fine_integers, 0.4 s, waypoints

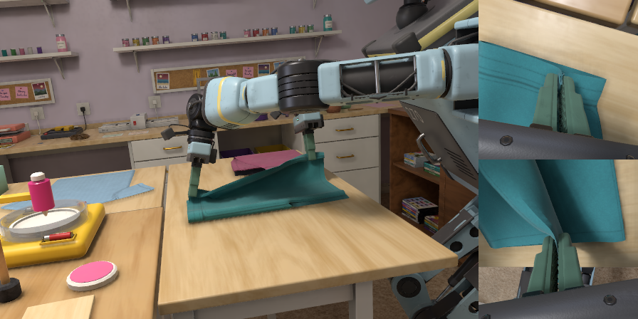R 377 -95 836, -7 28 -96, 22 -93 -29, 4. L 684 69 803, 19 28 -94, 30 -93 -21, 5. Base. Camera 457 997 1099, 11 -97 -23, -99 -9 -9
37720,-9461,83569,-28294,-3363,465,356,68400,6941,80334,-28418,-4085,-3407,456,0,0,0

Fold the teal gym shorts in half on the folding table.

38029,-11163,80522,-27513,-3288,552,367,68498,6447,79268,-27865,-4082,-3250,455,-8,20,0
